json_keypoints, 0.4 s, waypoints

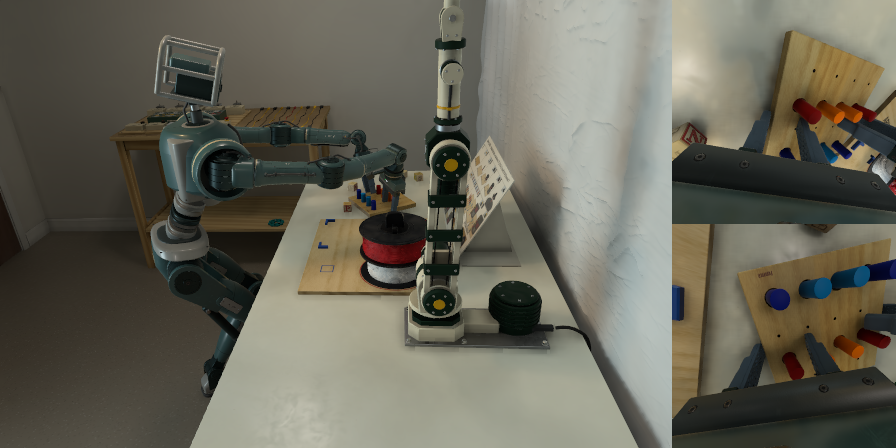R 632 -151 26, -1 23 -97, 0 97 23, 57. L 630 -5 26, 1 -41 -91, -1 -91 41, 37. Base. Camera -193 -1661 786, 34 83 -44, 91 -40 -6
{"right": {"points": [632.3, -178.9, 142.4, 631.6, -188.2, 16.8, 631.6, -113.7, 34.7]}, "left": {"points": [628.6, 44.7, 135.5, 629.6, -30.7, 37.8, 629.9, 21.2, 14.4]}, "base": [0.0, 0.0, 0.000]}

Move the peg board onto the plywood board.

{"right": {"points": [631.7, -169.0, 145.4, 631.4, -175.7, 19.9, 630.7, -103.0, 38.4]}, "left": {"points": [627.8, 34.4, 138.9, 628.0, -41.1, 41.6, 628.5, 9.1, 18.4]}, "base": [-0.1, 0.3, 0.001]}
